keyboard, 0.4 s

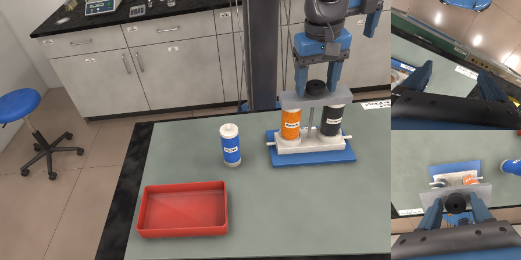R 202 391 525, 0 100 0, -100 0 -2, 57. L 362 399 738, 0 100 0, 97 0 24, 94. Camera 594, -11 67 74, 99 17 0

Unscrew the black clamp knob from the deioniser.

R> f1 e22
